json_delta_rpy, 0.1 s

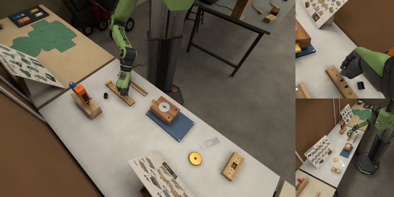R 383 -324 85, 5 -2 -100, 89 -46 5, 0, tips 15 39 124, 24 55 126, 6 54 125, -10 40 62. Base. Camera 901 -270 806, -54 8 -84, 13 99 1

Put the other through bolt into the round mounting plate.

{}
